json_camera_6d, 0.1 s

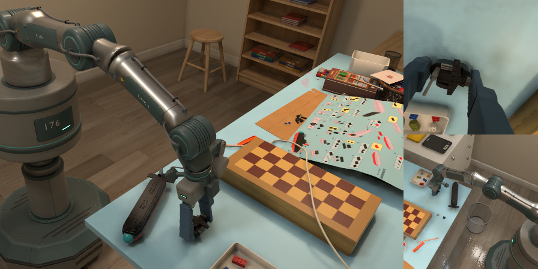R 9 210 902, 11 82 56, 59 -51 63, 64. Camera 697, 9 -83 -56
{"arm": {"position": [0.009, 0.210, 0.902], "rotation": [-0.798, -0.263, 0.543, 0.592, -0.507, 0.626], "gripper": 0.064}}

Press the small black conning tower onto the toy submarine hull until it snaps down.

{"arm": {"position": [0.008, 0.185, 0.886], "rotation": [-0.803, -0.260, 0.536, 0.586, -0.511, 0.630], "gripper": 0.062}}
